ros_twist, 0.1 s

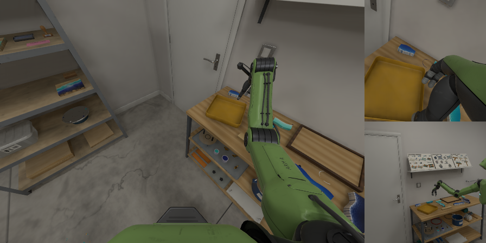R 684 -338 1088, 3 19 -98, 69 -71 -12, 60, tips 15 10 125, 24 84 126, 6 84 125, -10 40 66. Base. Head 0 49. Camera 128 -1 1509, 65 0 -76, 0 -100 0

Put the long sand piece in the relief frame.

twist: {linear: {x: -0.117, y: -0.094, z: -0.159}, angular: {x: -0.19, y: 0.01, z: -0.26}}
gripper: {position: 0.060}
thumb: {thumb_x: 0.000, thumb_y: 0.000, thumb_z: 0.000}
index: {index_x: 0.000, index_y: 0.000, index_z: 0.000}
middle: {middle_x: 0.000, middle_y: 0.000, middle_z: 0.000}
ring: {ring_x: 0.000, ring_y: 0.000, ring_z: 0.000}
cmd_vel: {linear: {x: 0.000, y: 0.000}, angular: {z: 0.00}}
head: {pan: 0.00, tilt: 0.00}
